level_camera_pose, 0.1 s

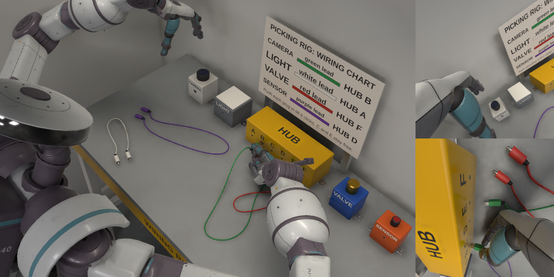R 151 1159 994, -30 8 95, -8 99 -11, 0, tips 21 45 153, 24 72 155, 9 56 79. L -86 904 1238, 0 100 0, -75 0 -67, 119, tips 22 14 152, 30 -130 154, 6 -130 154. Base. Camera 1209, 0 74 67, 100 0 0
R538790498470508595492599489000t500500500i500500500m500500500 L479726560500600500425500433119t500500500i500500500m500500500 B500500500

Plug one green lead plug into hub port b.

R538790499470508595492599490000t503514496i502486495m500499501
